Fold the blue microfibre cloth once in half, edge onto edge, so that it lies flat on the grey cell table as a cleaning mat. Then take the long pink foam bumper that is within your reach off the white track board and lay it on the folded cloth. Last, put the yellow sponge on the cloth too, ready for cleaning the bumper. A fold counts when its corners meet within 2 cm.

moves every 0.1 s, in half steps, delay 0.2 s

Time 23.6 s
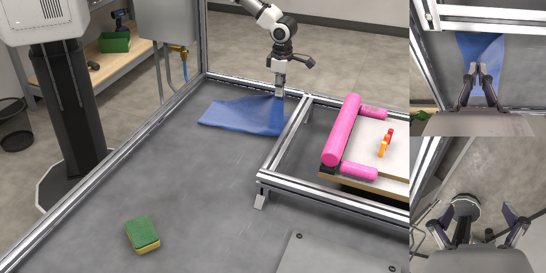C538 R336656426500600500405500469096e315558489 L558677536502600499457500410004e493588571

L523530524496496490500
L510516513497498492500
hold
L495496502
hold
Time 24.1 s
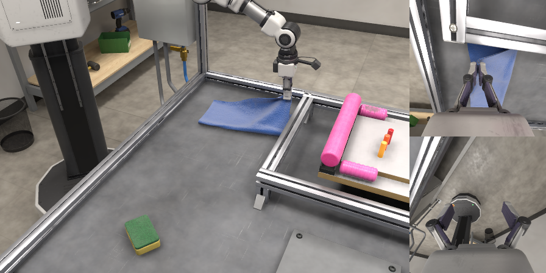C538 R336656426500600500405500469096e315558489 L565684542508600497464500407004e494597574

hold
hold
hold
L492494503
hold
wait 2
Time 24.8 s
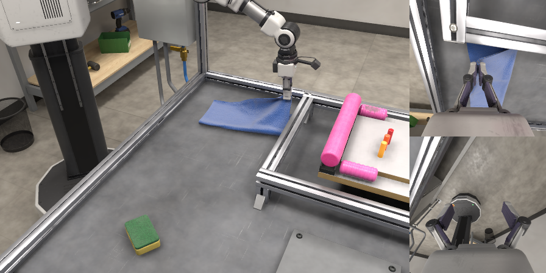C538 R336656426500600500405500469096e315558489 L565684542508600497464500407004e494597574

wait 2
L500512504498500495500
L507530509496500490500
L514546512494500487500
L517552511493498484500
L514550508493498484500
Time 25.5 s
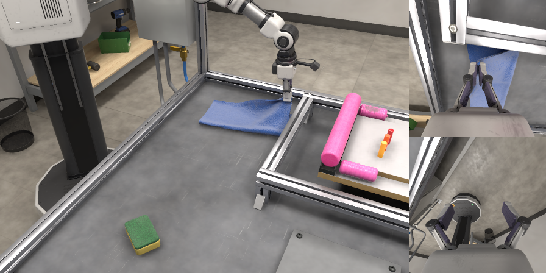C538 R335657426500600500405500469096e315558489 L565687542511599496464500407004e494598574

L509542506493500484500
L504536501494500487500
L502532501496500490510
L501520507497500492508
L501506513500500496520
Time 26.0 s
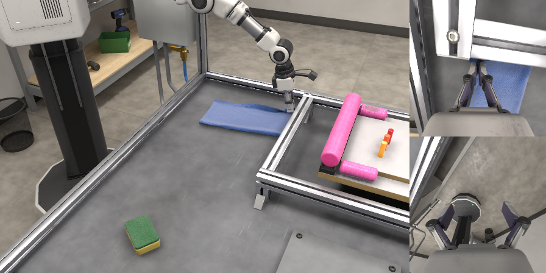C538 R336656426500600500405500469096e315558489 L569700544523597491464500407004e494606574

L502496516
L500490515
L498476510502500501500
L496456505504500501500
L497432501507498505500
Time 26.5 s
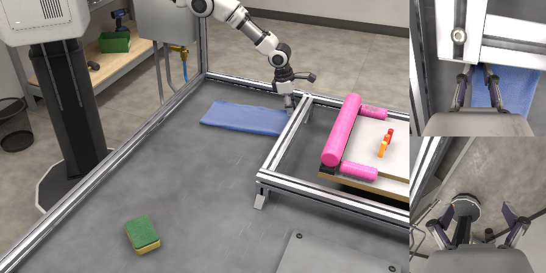C538 R336656426500600500405500469096e315558489 L571703546526596490464500407024e494608575

L497420501509498506500
L495424502509498504500
L494442504507500503500
L495466502
hold
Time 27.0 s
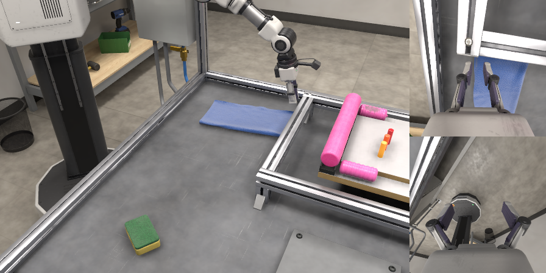C538 R335657426500600500405500469096e315558489 L571688546523597495464504407024e495596577

hold
hold
hold
L493486501499494502500
L492476499496488505500
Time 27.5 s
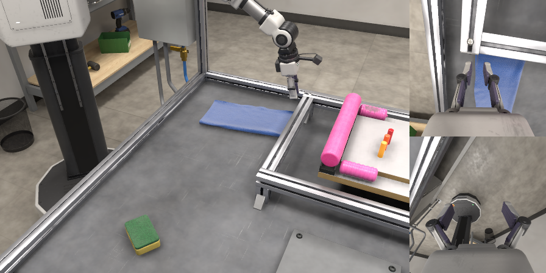C538 R336657426500600500405500469096e315558489 L571684546522597497464505407024e495593577

L490466494495480507500
L489460489494474510500
L490454483493468512500
L490454481491466512504
L492460477488468508500
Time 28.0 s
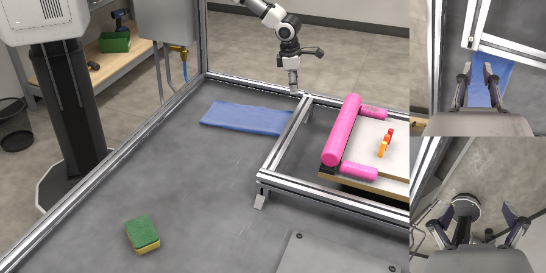C538 R335656426500600500405500469096e315558489 L570677544517599496479500402024e495591577

L495466474483470504509
L498472473480470501500
L500476472477470497505
L502478468476470495500
L504480467476470495506
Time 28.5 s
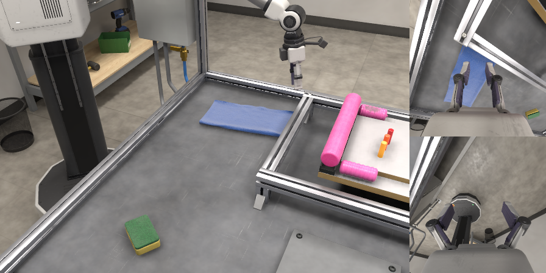C538 R335656426500600500405500469096e315558489 L570669537514598487507486401036e495590576

L505482465478472496500
L506484464478472496505
L507484462476470495500
L509484462476470495505
L509486462476470495500
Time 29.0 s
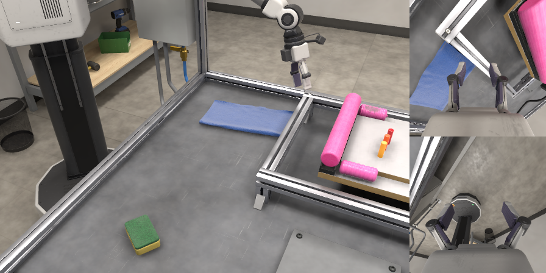C538 R335656426500600500405500469096e315558489 L573666527523594473531467411050e495586576

L508488464477472493500
L509488462478470491500
L510488463481470488500
L510490463482470486500
L510492465482470486504
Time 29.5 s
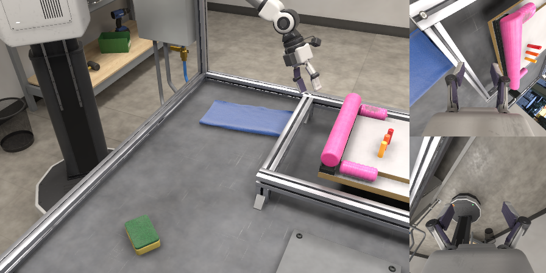C538 R336656426500600500405500469096e315558489 L577663517537585463551449431055e494585574

L512492464484470487500
L512494464484470487500
L510496465484472487500
L508496469484474487500
L507494477487480488500
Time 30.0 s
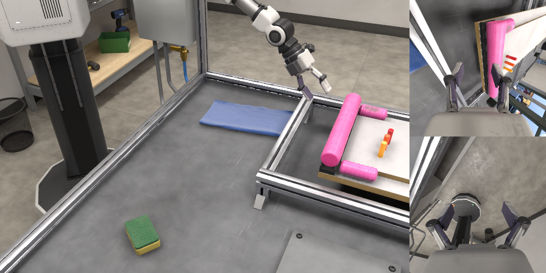C538 R335656426500600500405500469096e315558489 L581662507555575464560434455059e491587567

L502494484492486493500
L499494493495492496500
hold
hold
hold
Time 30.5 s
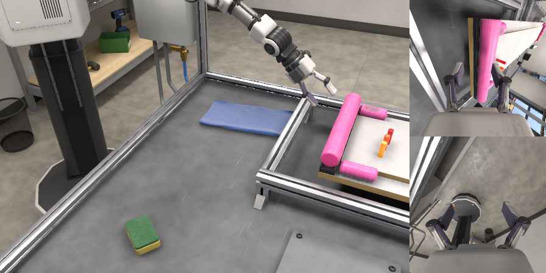C538 R335657426500600500405500469096e315558489 L583662502565569466561427469059e488592561

hold
hold
L491496505
hold
hold
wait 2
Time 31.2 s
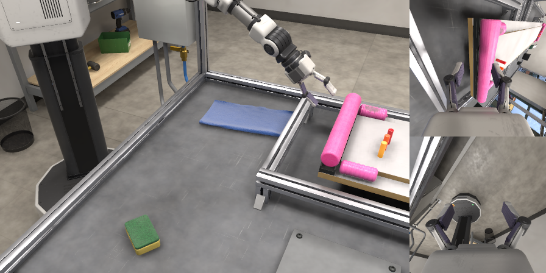C538 R335656426500600500405500469096e315558489 L583662502565568466561427469059e488591561

R497502501 L492494503
R497506501e503518497 Le497508497
R497510503e503522497
R497514503e503524497 Le498512499
R497516501e503528497 L494494504e498510499
R497522501e501534496 Le498512499
R497526503e503536497 L494494504e499514502
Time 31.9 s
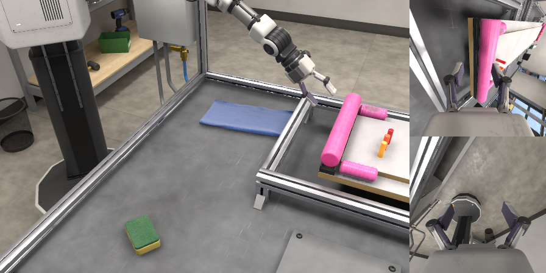C538 R335659426500600500405500469096e315560489 L583662502565568466561427468059e488591562

R497528503e503540497 Le499514502
R499530502e503542497 Le499514502
R499532502e503546497 Le499516502
R497536501e501548496 Le499518504
R497540503e501550496 Le499520504
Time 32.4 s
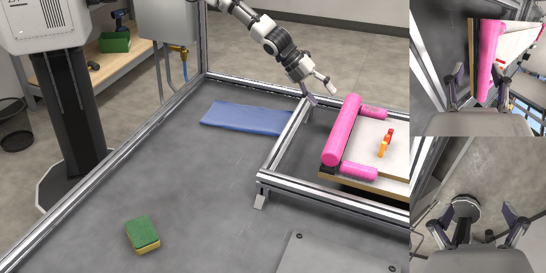C538 R336666426500600500405500469096e315567489 L583662502565568466561427468059e488593563

R497542503e501550496 Le497522503
R497542501e501552496 Le497522503
R497544501e502554494 Le497524501
R497546501e502554494 Le496524500
R497542503e501552496 Le496526500
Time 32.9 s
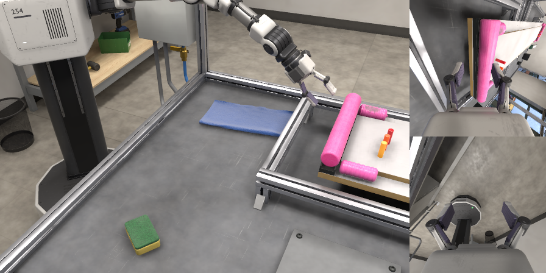C538 R336677426500600500405500469096e315578489 L583662502565568466561427469059e488596566

R497544503e501552496 Le496528500
R497540501e501552496 Le496528500
R499540502e503552497 Le496528499
R499538502e503550497 Le494530498
R497540503e501550496 Le494530498
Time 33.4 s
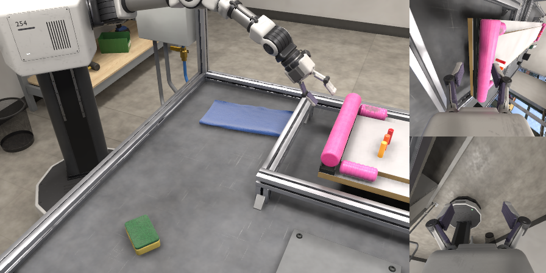C538 R335688426500600500405500469096e315589488 L583662502565568466561427469059e488601568

R497540501e501550496 Le494532498
R497540501e501550496 Le495532496
R497538501e501548496 Le495534496
R497538503e501548498 Le493534495
R497538503e501550498 Le494536493
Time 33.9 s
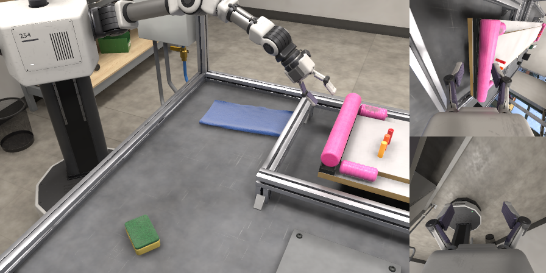C538 R336699426500600500405500469096e315600488 L583662502565568466561427469059e487607569

R499536502e503548499 Le494538493
R499534502e503548499 Le494538493
R497532501e501546498 Le495540491
R497528501e501540498 Le496536490
R497524501e501534498 Le496530490
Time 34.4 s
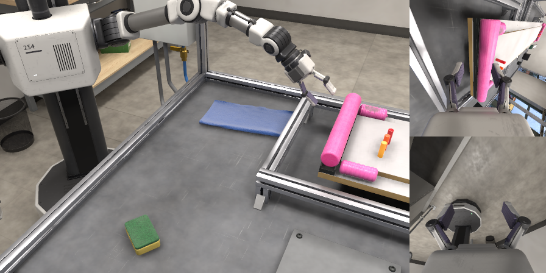C538 R336709426500600500405500469096e315610489 L583662502565568466561427469059e486614570

R499520502e501530496 Le497526490
R497518501e501528496 L494500504e497524490
R497514501e501524496 Le497520490
R497510501e501520496
R499506502
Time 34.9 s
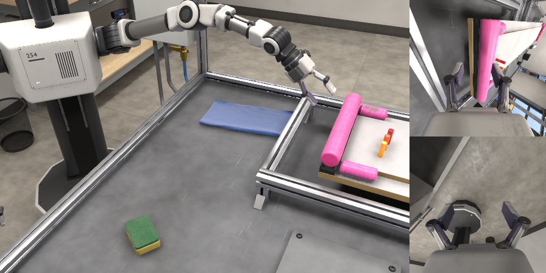C538 R336715426500600500405500469096e315616489 L583662502565568466561427469059e485620569

hold
hold
L497500503
L502502501498500495500
L510504497494500487497
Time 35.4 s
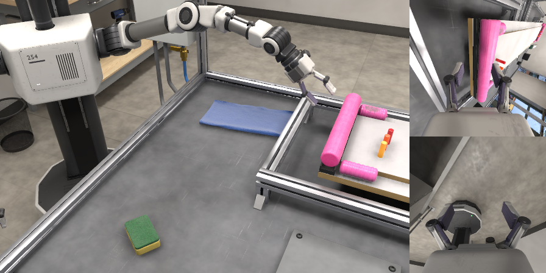C538 R336716426500600500405500469096e315618489 L583662502565568466561427469059e485621569

L518510492490498481500
L524514488486498475496
L527516485485500473500
L527516487486500471500
L523512490488500476500
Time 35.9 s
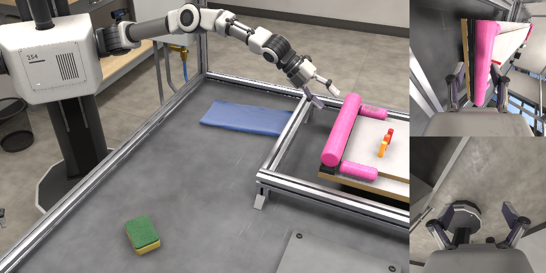C538 R336716426500600500405500469096e315618489 L587664500573558463552419474055e486623569

L516510491490502483500
L513506494
L512506496498500495500
L513506494
L509506493
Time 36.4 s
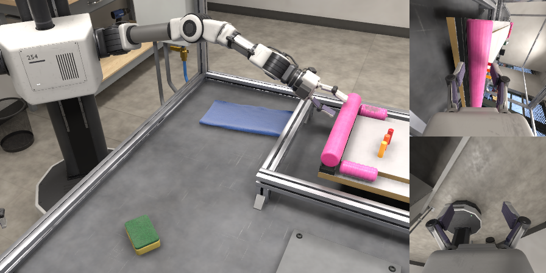C538 R336716426500600500405500469096e315618489 L594668497581542458537409481055e487630567

L502502494
hold
R497498503
L494498504500500500484
L494498504
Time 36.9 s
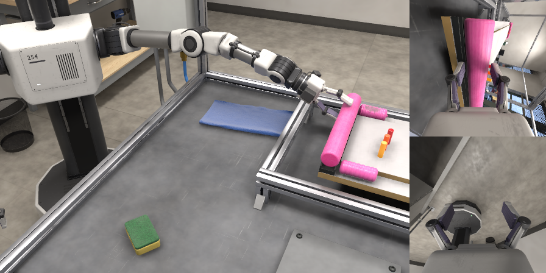C538 R336716426500600500405500469096e315618489 L597669495581541458536409481055e487640562

hold
hold
L497502501499500497500
L497502503499500497497
hold
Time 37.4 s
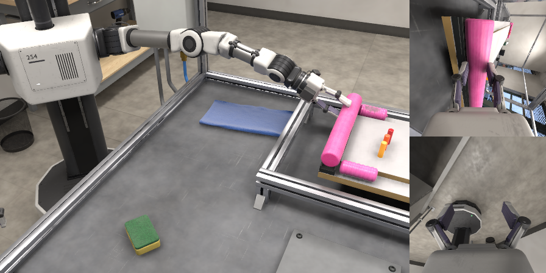C538 R335716426500600500405500469096e315618489 L596669495581542458537409481039e487640562

L499502502498500499490
L499502504498500499490
L503498510499500497505
L507502520
L513502533500500500500
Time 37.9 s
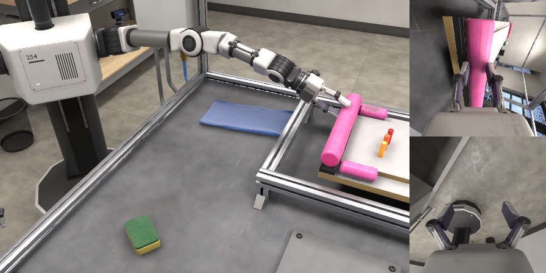C538 R335716426500600500405500469096e315618489 L596669495581541458536409482035e487639562

L517498543500500500496
L519498549
L520498551499500497497
R497500501 L522498552
L522498552501500498500
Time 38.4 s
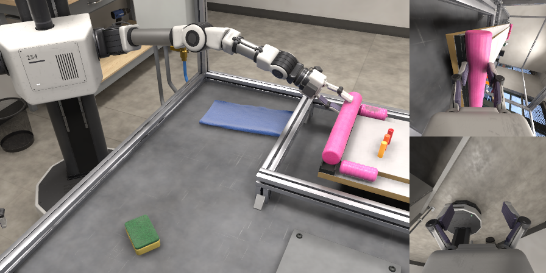C538 R336716426500600500405500469096e315618489 L600669502581541458537409481040e489637567

L523498550
L521498549
L520500547
L517500539
L508496523
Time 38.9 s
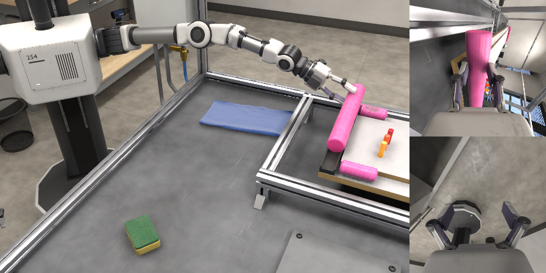C538 R335717426500600500405500469096e315618489 L606669515581541458536409481039e493638574

L497496507
hold
hold
hold
hold
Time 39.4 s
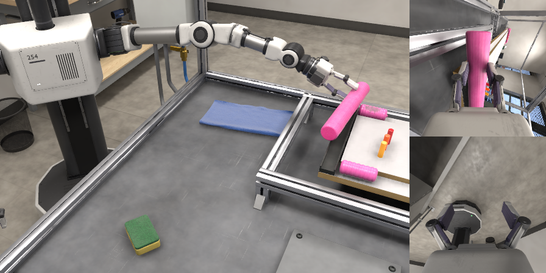C538 R335717426500600500405500469096e315618489 L609669520581541458536409481039e494639577

hold
L492496503500498500500
L491498505501496498500
L490498504503492499500
L488496504505490498500
L486496503505488498500
